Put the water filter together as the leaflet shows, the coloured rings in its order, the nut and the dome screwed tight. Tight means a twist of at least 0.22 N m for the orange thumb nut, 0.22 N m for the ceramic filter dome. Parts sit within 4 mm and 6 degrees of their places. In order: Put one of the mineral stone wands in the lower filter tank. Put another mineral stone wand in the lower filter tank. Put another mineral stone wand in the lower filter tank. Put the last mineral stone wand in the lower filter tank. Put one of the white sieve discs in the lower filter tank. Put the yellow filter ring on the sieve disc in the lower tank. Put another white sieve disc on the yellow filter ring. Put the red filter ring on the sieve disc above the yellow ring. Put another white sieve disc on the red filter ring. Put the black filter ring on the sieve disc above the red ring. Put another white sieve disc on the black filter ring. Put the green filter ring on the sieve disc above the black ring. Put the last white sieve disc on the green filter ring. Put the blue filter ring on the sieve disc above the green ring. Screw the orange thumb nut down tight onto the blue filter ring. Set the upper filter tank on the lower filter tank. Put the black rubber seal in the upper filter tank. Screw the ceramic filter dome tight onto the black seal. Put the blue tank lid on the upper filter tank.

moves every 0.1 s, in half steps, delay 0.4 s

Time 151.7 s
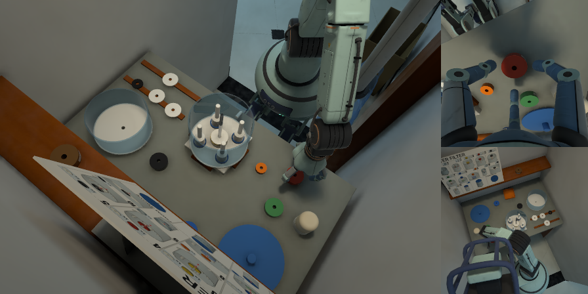C565 R577713330500600500506500400070t500457646i537521646m462522646e572589392

hold
R499520502
R497538501m501500500
R498542499t500504500i495497500m505497500
R498534499t500500501i500500501m501500500
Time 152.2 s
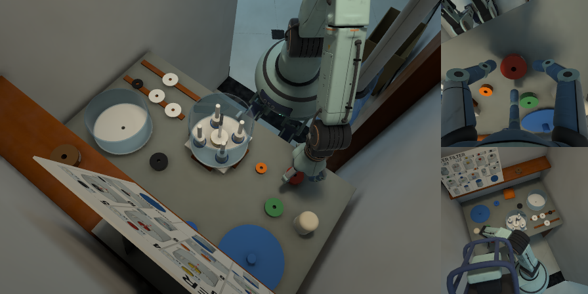C565 R577713330500600500506500400070t500457646i537521646m462522646e572589392

R500520500t500505499i494497499m506497499
Rt500499500i501501500m499501500
hold
Rt500505501i496497501m504497501
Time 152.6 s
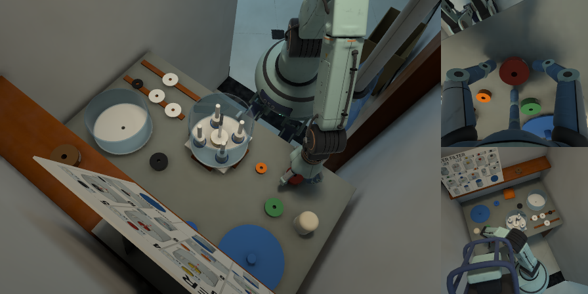C565 R577720330500600500506500400066t500458646i535520646m464521646e572592386

Rt500511500i491494500m510494500
Rt500512500
Rt500505499i494496499m506496499
Rt500509496i487493495m513493495
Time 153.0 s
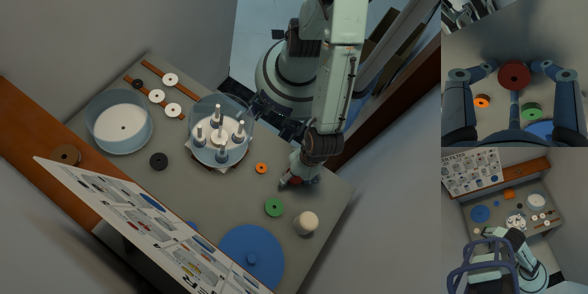C565 R577722330500600500506500400064t500459647i535520646m465520646e572592385

Rt500515494i479488491m521488491
Rt500516494i479488491m521488491
hold
hold
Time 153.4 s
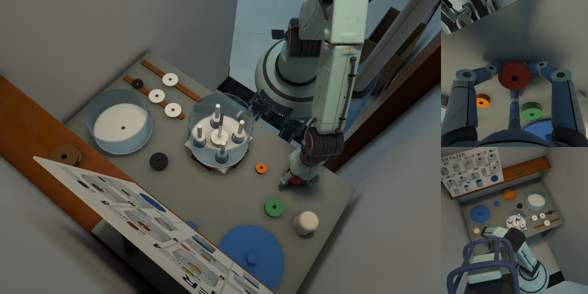C565 R577722330500600500506500400050t500467646i529516646m471517647e572592385

R496478502500502500500
R491454504500506500500
R475432510500512500500
R459420517500518500500
R446416523500524500500
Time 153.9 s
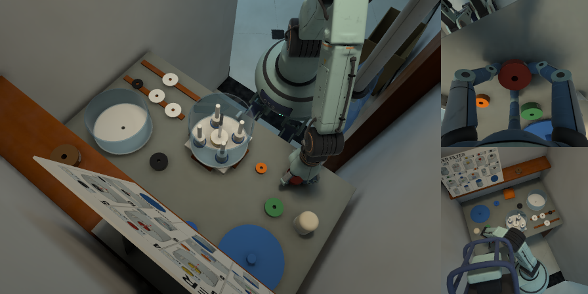C565 R577721330500600500506500400048t500468646i528516646m473516646e572591387

R439416526502528501500
R436420526502528501500
R434422527502530501500
R429426531502532501500
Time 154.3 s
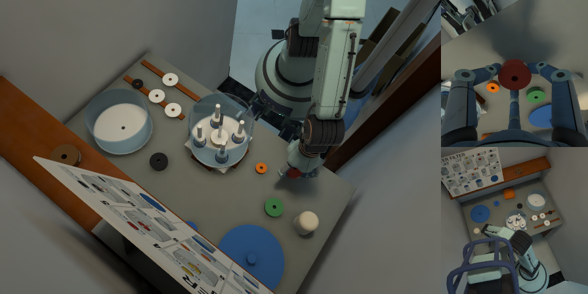C565 R570706333501600499495499400048t500468646i528516646m473516646e571586401

R425430533502532501500
R421436536502532501500
R417442538502530501500i478488490m520492492
R413448540502526501500i478487490m520495492
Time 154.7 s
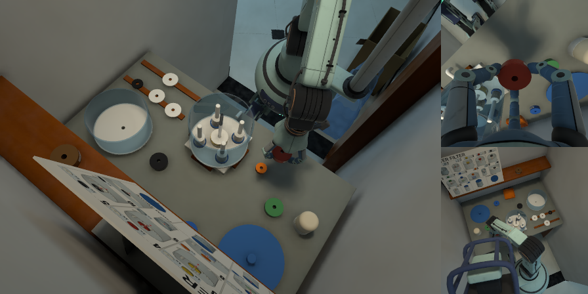C565 R556689339501600499474500404048t500468646i528516646m473516646e573583414

R413454540502524501500
R412462542501522503500i479486491m520497493
R419472539501516503500
R435490532502510501500
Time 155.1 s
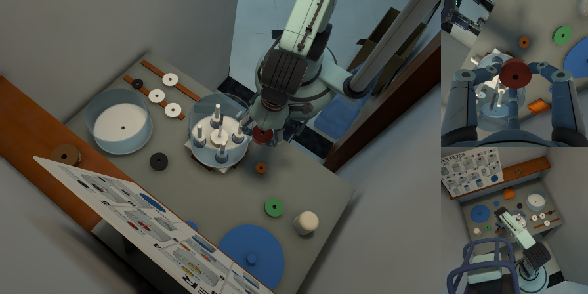C565 R539675347501600499453500412047t500469645i529517646m473512645e576582420

R451508526
R473524514
R490528505t500513496i478485490m519496493
R496520500501500503500
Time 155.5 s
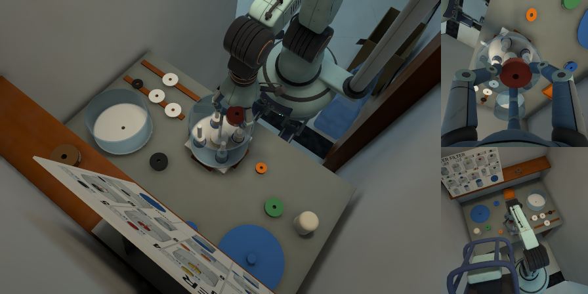C565 R522667355501600499441499420047t500469645i530517646m474513645e577582418

hold
Rm519497493
hold
hold
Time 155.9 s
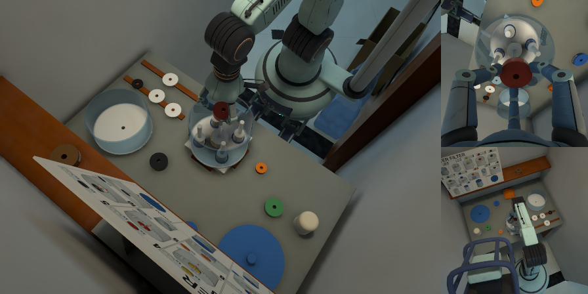C565 R517672358501600500440500420047t500469645i531517647m474514645e575582416

hold
R499500502
R499502502i475487490
R499506502
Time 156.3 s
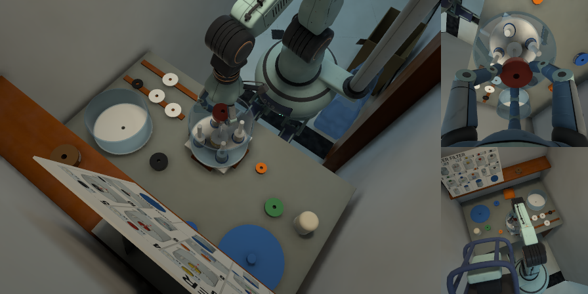C565 R516672358500600500440500420047t500470645i532516647m476515645e575582416

R500508500
R500508500
R500508500
R500510500t501511496m517496494
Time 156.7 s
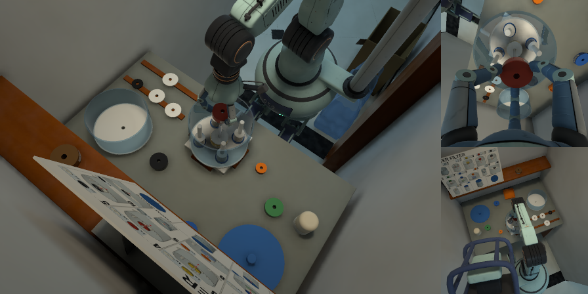C565 R516673358500600500440500420047t500470645i532517647m476515645e575582416

R500500500
hold
hold
hold
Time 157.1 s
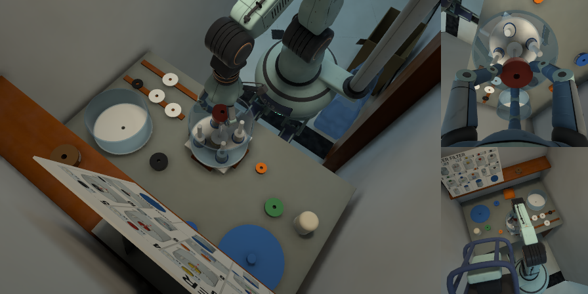C565 R516674358500600500440499420047t500470645i532517647m476515645e575582416

hold
Rt501511496i475487489m516497494
hold
Rt501510497i474487489m516497495
hold
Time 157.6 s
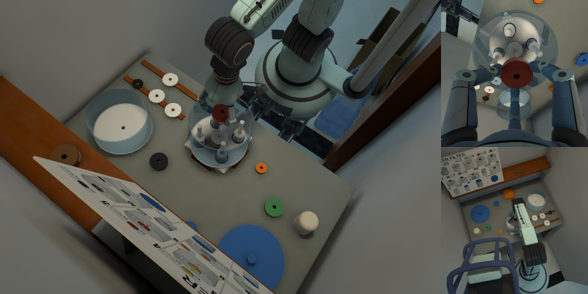C565 R516674358500600500440500420047t500470645i532517646m475515645e575582416

hold
R500500500
R500498500
hold
R499498502
R499502502
R499506502
R500508500
R500508500
R500506500
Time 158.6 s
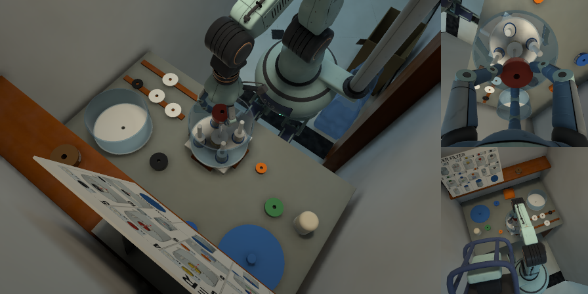C565 R516674358500600500440500420047t500470645i531517646m475516645e575582416

Rt501510497m517498495
R500502500
hold
hold
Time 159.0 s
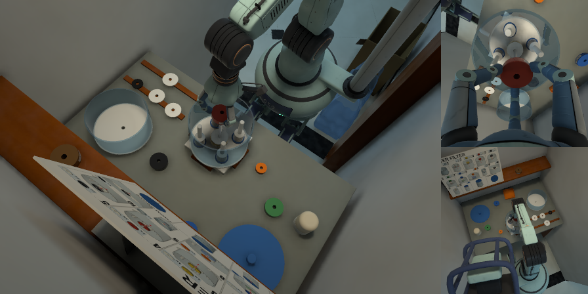C565 R516675358500600500440500420047t500470645i531517646m475516645e575582415

R500518500
R500538500
R500550500
R500554500
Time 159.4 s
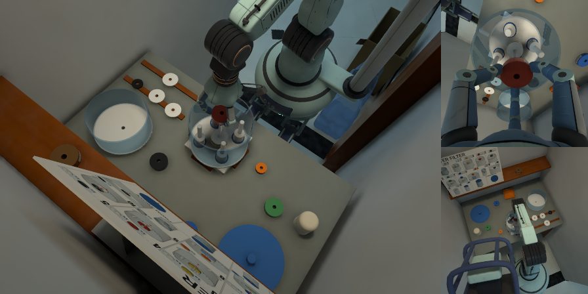C565 R516676358500600500440500420047t500470645i531517646m475516646e575582415

R500554500
R500554500
R500546500
R500534500t501507498i480490492m512497496
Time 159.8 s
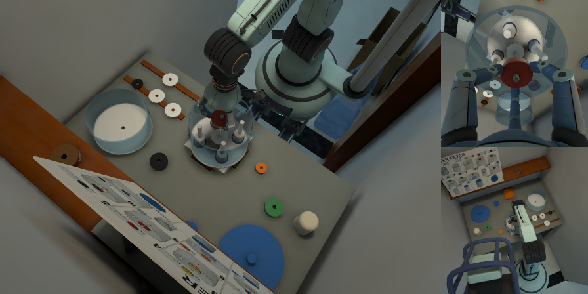C565 R516684359500600500440500420047t500470646i531517646m475516646e572583412

R501518498t500502499i493497498m505500499
R502504497t500499500i501500500m499501500
R503498495t500497500i503501500m497502500
R503498495t500495500i504502500m496503500
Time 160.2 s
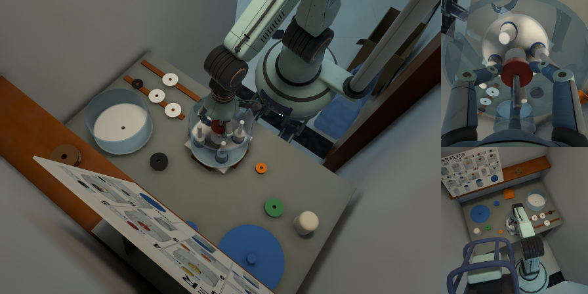C565 R516695358500600500440500420047t500470646i531517646m475516646e568584409

Rt500493500i505503500m493504500
Rt500493500i501501500m493504500
Rt500496500m495502500
Rt500499501i498500500m498500500
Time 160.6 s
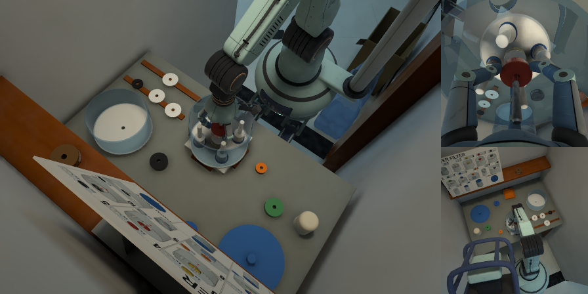C565 R517696358500600500440500420053t500467646i533518647m472517646e568584408

R500496500
R500476500
R500452500m501500500
R502428501
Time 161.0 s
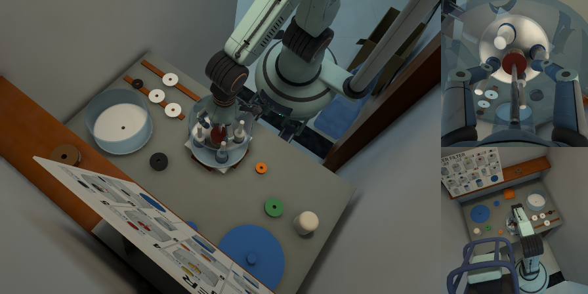C565 R517696358500600500440500420064t500460646i535519647m465520646e568584408

R500414500
R493422503
R486440508t500499500i501500500m499500500
R463464522
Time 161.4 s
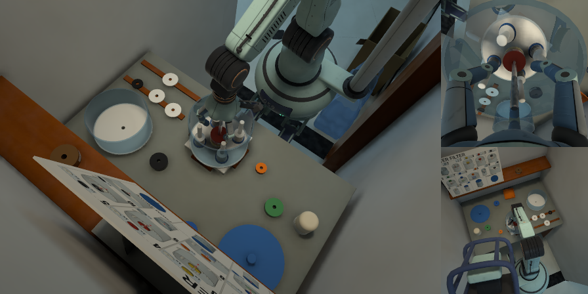C565 R517689358500600499440499420063t500460647i534520647m465520646e572583412

R440486536t500497500i502501500m498501500
R419506546
R409518554t500497500i503502500m497502500
R406532556502500501500
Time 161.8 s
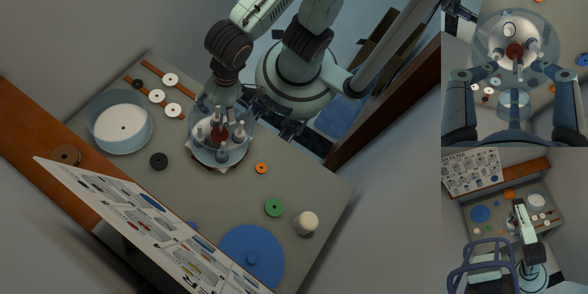C565 R515673359500600499440499420064t500460647i535520647m466520646e575582415

R408542556t500498500
R424558549
R444574545
R460590541
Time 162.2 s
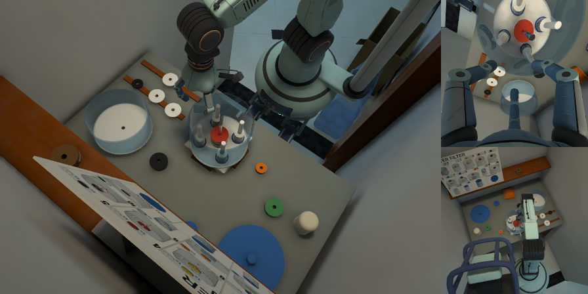C565 R497675369501600499440500420069t500457647i537521647m463521646e566584410

R470600536
R479598529
R485592524
R492570514
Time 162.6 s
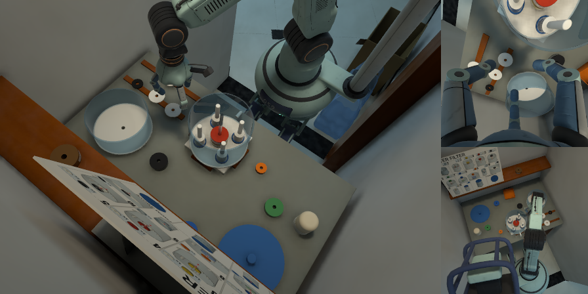C565 R482689380501600500440500420071t500456647i538522647m462522646e554588406

R496546507
R498524503
hold
hold
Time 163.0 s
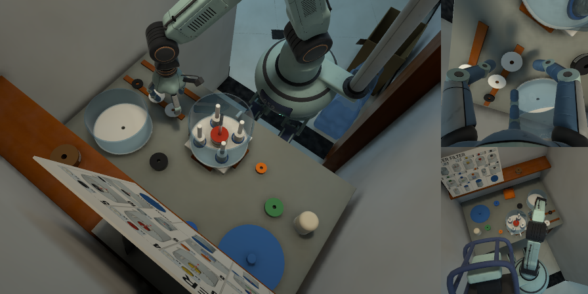C565 R478709386501600500440500420071t500456647i538522647m462522646e543593404

hold
hold
R500520500
R498538499
